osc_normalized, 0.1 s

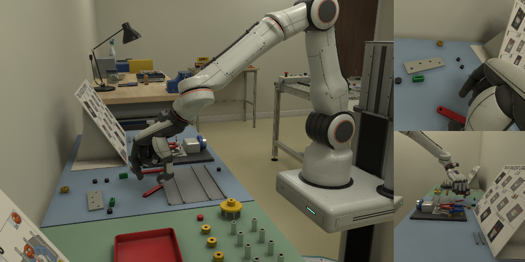R 634 -39 863, 9 9 -99, 61 -79 -1, 35, tips 22 28 162, 21 108 171, 8 62 106, -14 57 94, -30 56 84. Base. Camera 765 870 1264, -28 -92 -28, -96 29 -2

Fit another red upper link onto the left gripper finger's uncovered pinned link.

[0.001, 0.000, -0.006, 0.000, 0.000, 0.000, 0.63, 0.007, 0.033, -0.022, 0.003, -0.023, -0.011, 0.000, 0.000, 0.000, 0.000, 0.000, 0.000, 0.000, 0.000, 0.000, 0.000, 0.000, 0.000]
